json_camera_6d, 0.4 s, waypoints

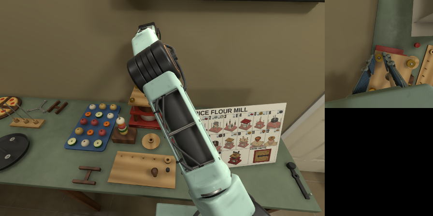R -3 -125 802, 19 64 75, 33 67 -66, 27. Base. Head 4 46. Camera 707, 0 -69 -72
{"arm": {"position": [-0.003, -0.125, 0.802], "rotation": [0.923, -0.375, 0.085, 0.335, 0.675, -0.658], "gripper": 0.027}, "base": [0.000, 0.000, 0.000], "head": [0.071, 0.804]}

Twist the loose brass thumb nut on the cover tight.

{"arm": {"position": [-0.003, -0.126, 0.802], "rotation": [0.974, -0.062, -0.217, -0.106, 0.725, -0.681], "gripper": 0.021}, "base": [0.000, 0.000, 0.000], "head": [0.071, 0.804]}
